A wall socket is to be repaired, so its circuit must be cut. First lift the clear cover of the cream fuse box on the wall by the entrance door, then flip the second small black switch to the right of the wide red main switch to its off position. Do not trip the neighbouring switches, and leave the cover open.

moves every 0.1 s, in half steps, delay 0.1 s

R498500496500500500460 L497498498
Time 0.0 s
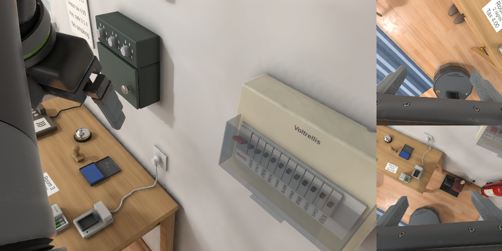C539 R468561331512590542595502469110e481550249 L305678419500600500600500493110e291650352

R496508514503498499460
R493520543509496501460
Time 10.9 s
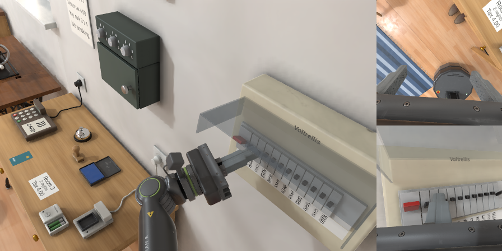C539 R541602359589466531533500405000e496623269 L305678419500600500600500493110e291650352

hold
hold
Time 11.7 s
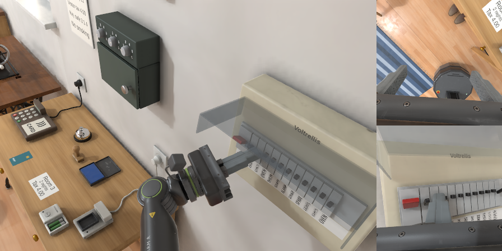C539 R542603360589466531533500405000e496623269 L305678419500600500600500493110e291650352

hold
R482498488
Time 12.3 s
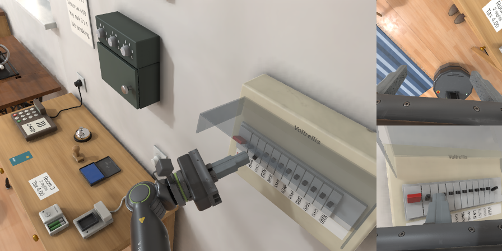C539 R537604357589466531533500406000e496624267 L305678419500600500600500493110e291650352

R421526471501502498540
R422530473501502498540
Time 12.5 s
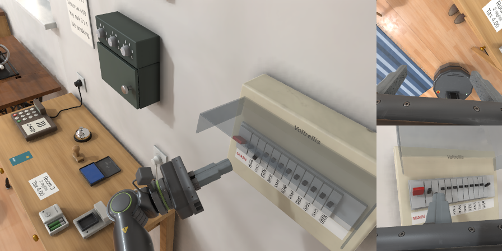C539 R526608354589466531533500406000e494628265 L305678419500600500600500493110e291650352

R421532474500500500540
R422534477500500500540
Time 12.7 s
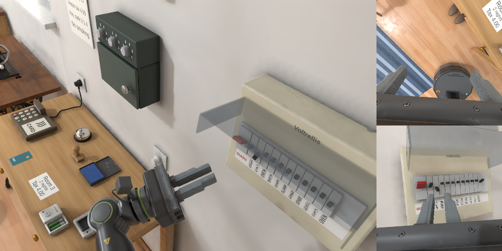C539 R518611351589466530533500405024e490637264 L305678419500600500600500493110e291650352

R423534478501500498540
R437528482501500498540
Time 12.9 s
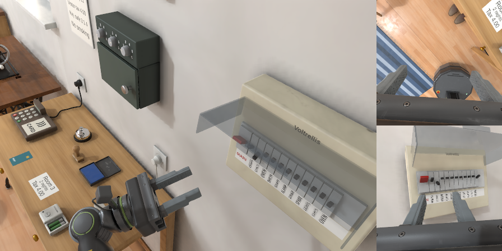C539 R511614349589467531533500405045e484648263 L305678419500600500600500493110e291650352

R456520487501500498540
R477510492501500498529
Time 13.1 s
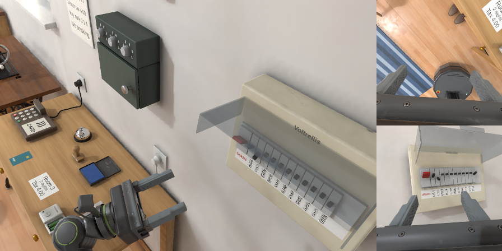C539 R502619347589466531533500405081e476658263 L305678419500600500600500493110e291650352

hold
hold
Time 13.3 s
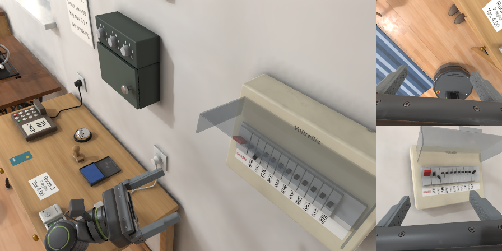C539 R499620346589466530533500405110e472662263 L305678419500600500600500493110e291650352

hold
hold
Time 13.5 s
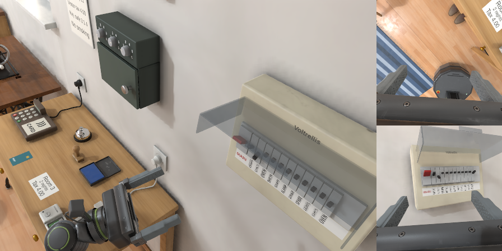C539 R499620346589466530533500405110e472662263 L305678419500600500600500493110e291650352

R497498498
R497498501
hold
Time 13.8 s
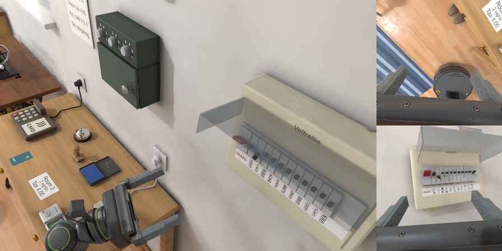C539 R499620346589466530533500405110e472662263 L305678419500600500600500493110e291650352

hold
hold
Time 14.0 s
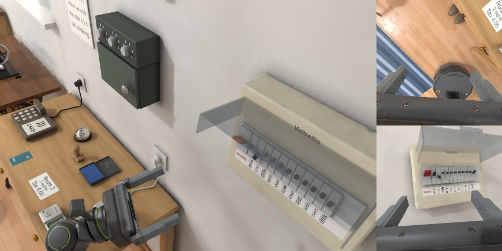C539 R499620346589466530533501405110e472662263 L305678419500600500600500493110e291650352

hold
R498498496
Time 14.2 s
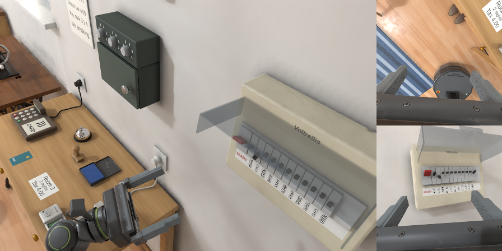C539 R499621346589466530533501405110e472662263 L305678419500600500600500493110e291650352

hold
hold
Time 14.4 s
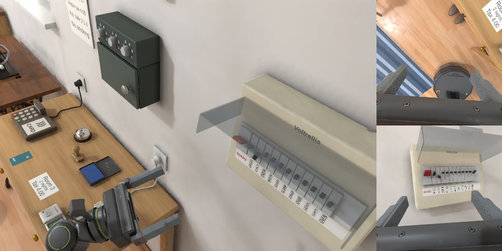C539 R499621346589466530533501405110e472662263 L305678419500600500600500493110e291650352

hold
hold
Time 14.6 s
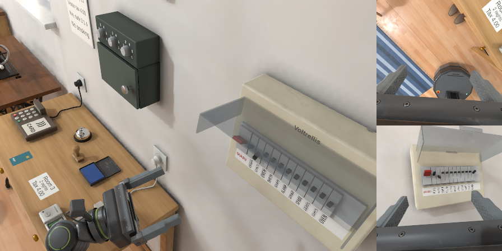C539 R499621346589466530533501405110e472662263 L305678419500600500600500493110e291650352

done
